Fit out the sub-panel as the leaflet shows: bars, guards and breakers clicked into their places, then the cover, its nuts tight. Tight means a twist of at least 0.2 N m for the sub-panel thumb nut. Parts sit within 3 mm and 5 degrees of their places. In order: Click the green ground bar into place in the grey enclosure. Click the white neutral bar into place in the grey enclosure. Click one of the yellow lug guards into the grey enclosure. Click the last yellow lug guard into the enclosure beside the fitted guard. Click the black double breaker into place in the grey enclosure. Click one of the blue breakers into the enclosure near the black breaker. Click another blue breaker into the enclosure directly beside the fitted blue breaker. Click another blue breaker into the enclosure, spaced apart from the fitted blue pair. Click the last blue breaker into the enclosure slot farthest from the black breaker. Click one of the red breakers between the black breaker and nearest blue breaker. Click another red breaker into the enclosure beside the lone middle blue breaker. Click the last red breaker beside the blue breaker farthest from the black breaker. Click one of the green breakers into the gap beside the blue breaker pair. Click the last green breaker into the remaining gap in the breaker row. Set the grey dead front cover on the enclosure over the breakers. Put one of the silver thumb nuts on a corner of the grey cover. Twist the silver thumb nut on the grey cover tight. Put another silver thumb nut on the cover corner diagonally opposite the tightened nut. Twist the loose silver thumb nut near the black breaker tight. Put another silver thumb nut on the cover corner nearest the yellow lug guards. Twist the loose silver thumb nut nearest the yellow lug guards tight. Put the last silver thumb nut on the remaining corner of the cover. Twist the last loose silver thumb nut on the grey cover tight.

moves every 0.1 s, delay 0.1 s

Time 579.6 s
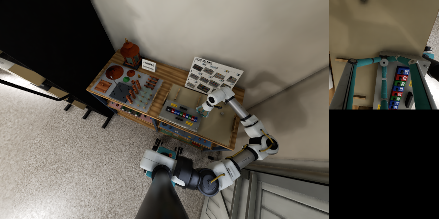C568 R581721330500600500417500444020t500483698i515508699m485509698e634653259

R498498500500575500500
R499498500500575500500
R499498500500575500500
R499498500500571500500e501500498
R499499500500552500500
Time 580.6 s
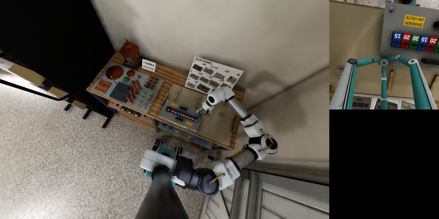C568 R581721330500600500430500571020t500483698i514508699m485508698e634653259

R498498499500499500500t500510497i485493494m512490495
R498498499500494500500t500503499i495498498m504497498
R498498499500474500500t500499500i501500500m499500500
R499499499500453500500t500499500i501501500m499501500
R499499499500437500500t500499500i502501500m499501500
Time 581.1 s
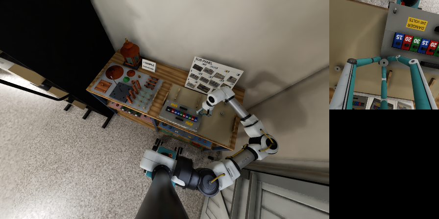C568 R581721330500600500416500554025t500481699i516509699m483509699e634653259

R499499500500429500500t500498500i502501500m499502500
R499499500500426500500t500495500i505503500m496503500e501498498
R498499500500425500500
R498499499501424500500t500496500i504502500
R498499499501424500500t500498501m498501501
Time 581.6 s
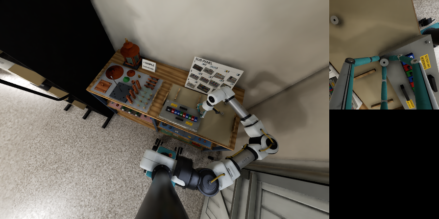C568 R581721330500600500409500459035t500476699i521512699m479512699e634653259

R499499499500424500500
R499498499500425499500
R499498499500425499500e502497497
R499499499500424500500
R499499499500424500500
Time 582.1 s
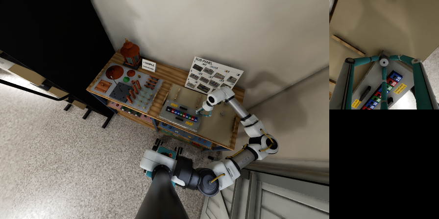C568 R581721330500600500490500401038t500475700i522512699m478513700e634652259

R499499500500424500500
R499499500500425500500
R498499500500425500500
R498499499500424500500e501498498
R498499499500424500500
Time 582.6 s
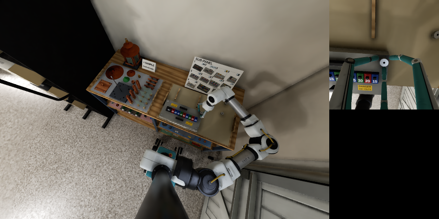C568 R581721330500600500580500441038t500475700i522512699m478513700e634652259

R499498499500424500500
R499498499500425500500
R499498500500425500500
R499499500500424500500
R499499499500424500500e501498498
